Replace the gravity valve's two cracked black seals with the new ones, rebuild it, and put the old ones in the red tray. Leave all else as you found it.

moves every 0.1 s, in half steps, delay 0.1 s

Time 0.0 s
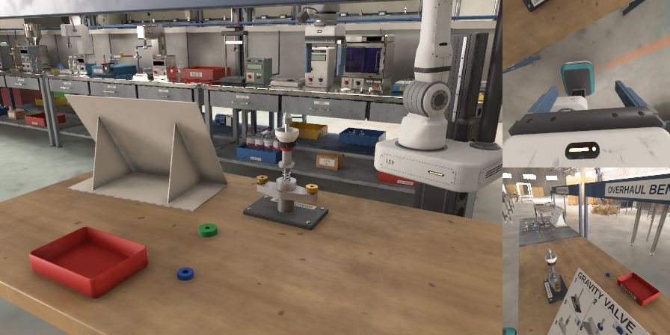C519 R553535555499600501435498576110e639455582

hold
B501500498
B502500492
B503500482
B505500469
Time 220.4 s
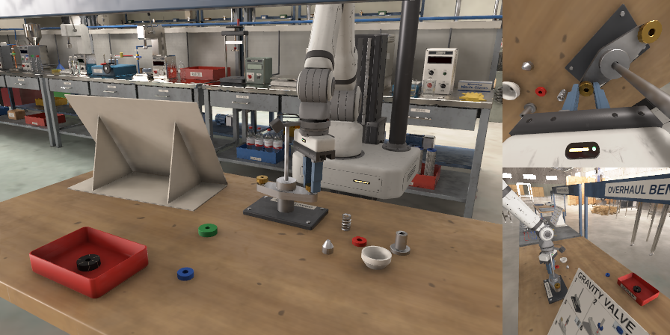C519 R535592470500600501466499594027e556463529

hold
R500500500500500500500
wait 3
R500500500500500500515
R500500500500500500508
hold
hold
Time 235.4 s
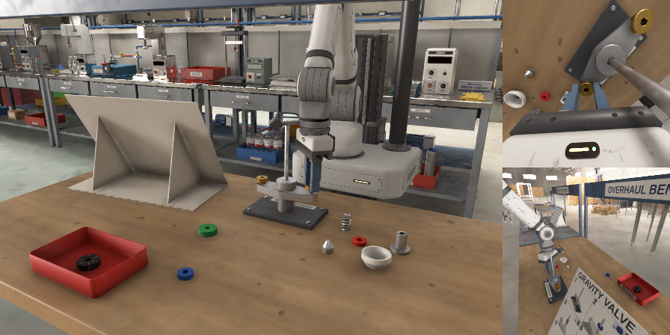C519 R535591470500600502475498597027e556463529

hold
R500496500500498500500
hold
hold
R500496500500500500515
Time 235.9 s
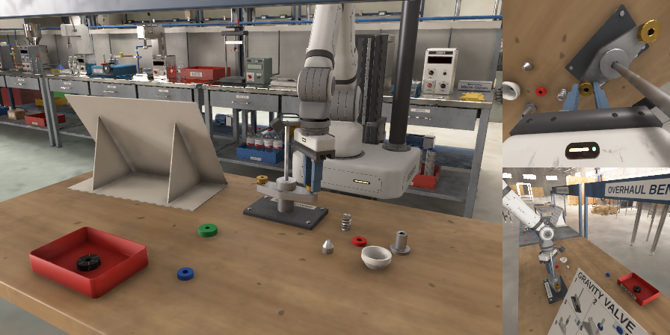C519 R535591470500600502467498594027e556463529

R500496500500500500508
hold
hold
hold
hold
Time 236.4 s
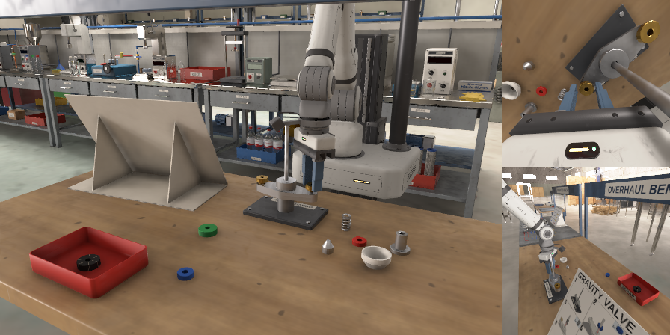C519 R535591470500600502466498594035e556462530

R500500500500520500500
R500500500500542500500
R500500500500568500500
R501502502500586500500
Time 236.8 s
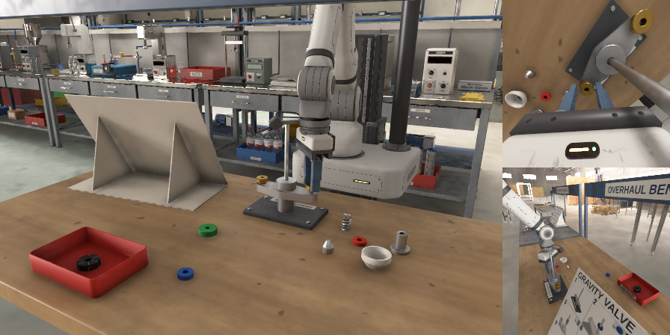C519 R535591470500600502486498599035e556462529

R501502502500594500500
R500500500500596500500
R500500500500596500500
R500500500500596500500
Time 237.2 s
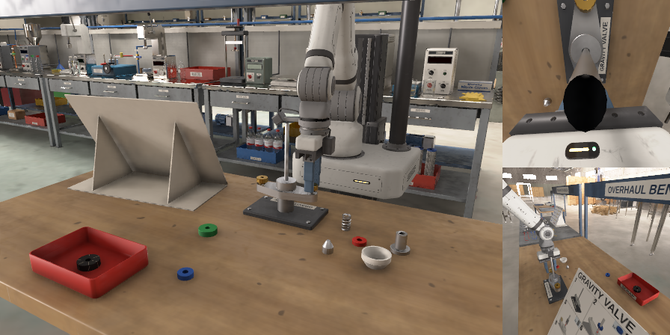C519 R535591469501600501551498586035e556463529

R500500500500596500500
R500500500500592500500
R500500500500576500500
R500500500498556501500
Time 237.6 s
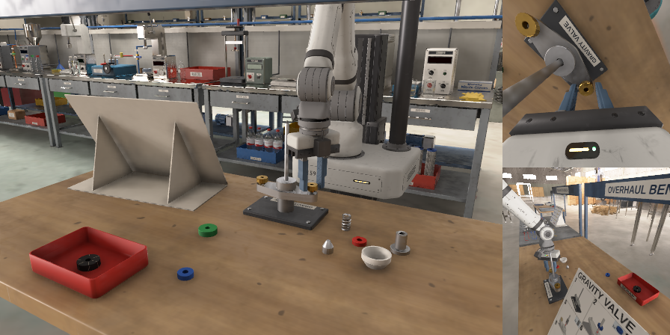C519 R534591469502600500594498535035e555463529

R500500500498532501500
hold
hold
hold
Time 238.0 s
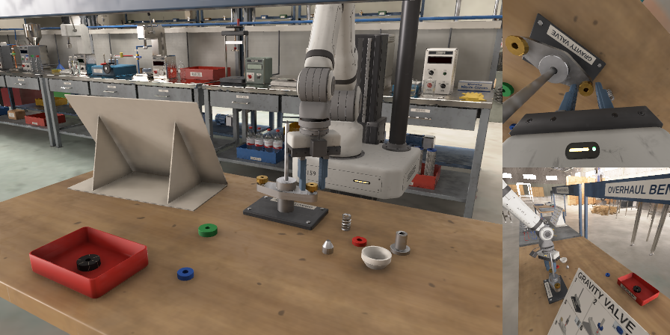C519 R534591469501600499599499516035e556462529

R500500500500498500465
hold
hold
hold
hold
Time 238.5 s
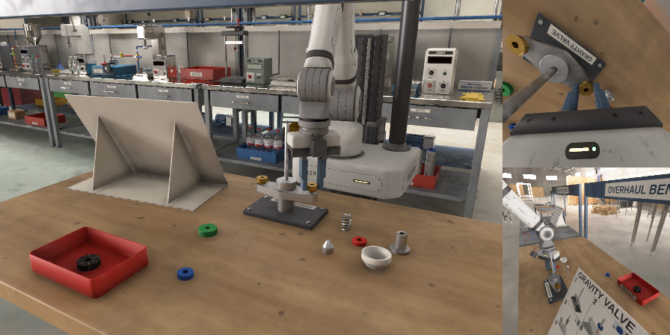C519 R534591469501600499599499517027e556463529

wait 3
R500498500500482500500
R500498500500458500500
R500498500500434500500
R500498500500416500500
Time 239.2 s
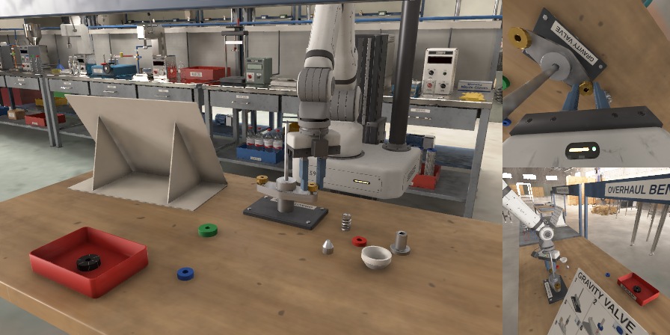C519 R534591469501600500595499530027e556463529

R500498500500406500500
R500498500500404500500
R500496500500404500500
R500496500500404500500
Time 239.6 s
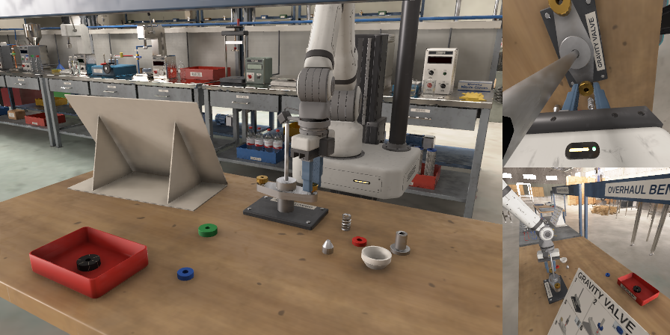C519 R535591469501600501558499581027e556463529

R500496500500402500500
R500496500500406500500
R500496500500424500500
R500496500500444500500
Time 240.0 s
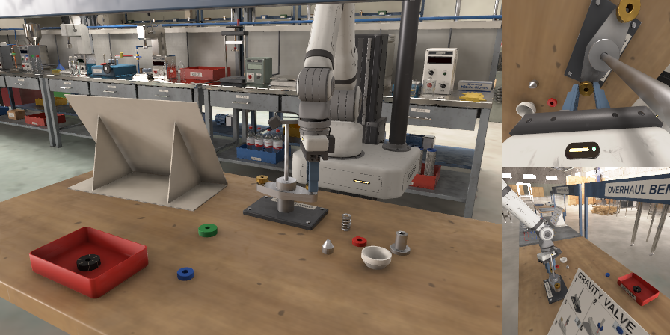C519 R535591470501600501492499600027e555463529

R500496500500468500500
hold
hold
hold
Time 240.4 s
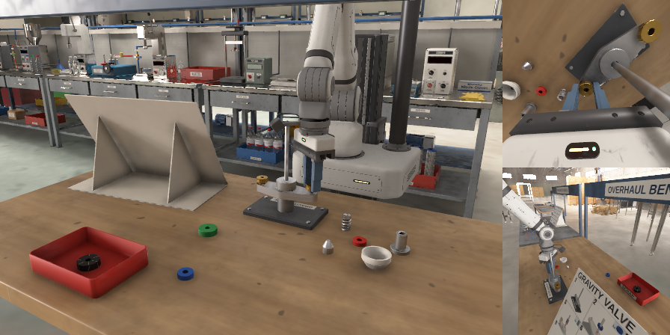C519 R535591470500600502466499594027e555463529

hold
R500496500500500500514
R500496500500500500508
R500496500
hold
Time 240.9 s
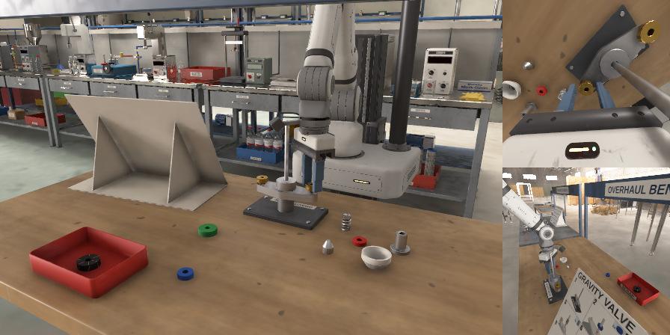C519 R535591470500600501466499594041e556462530

hold
hold
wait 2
R500500500500520500500
R500500500500542500500
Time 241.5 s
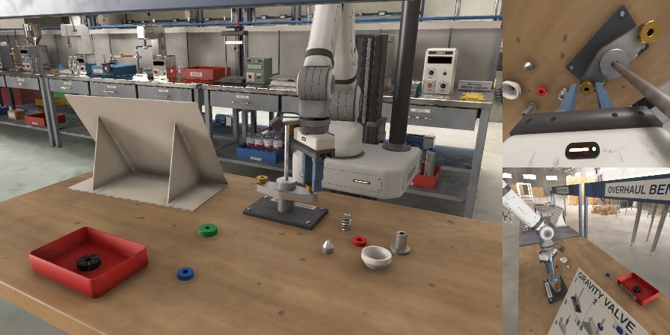C519 R535591470500600502468499595035e556462530

R500500500500568500500
R500500500500586500500
R501500502500594500500
R501500502500596500500
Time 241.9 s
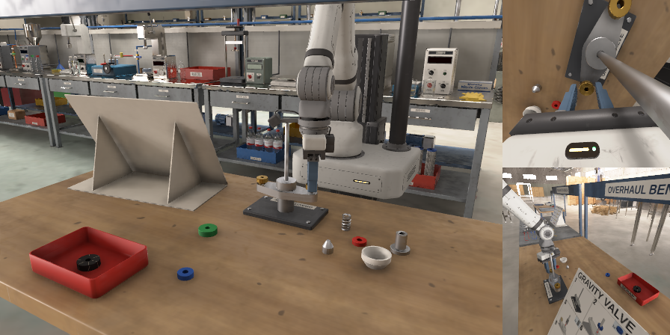C519 R535591469501600501519499598035e556462529

R500500500501596502500
R500500500501596502500
R500502500500596500500
R500502500500592500500
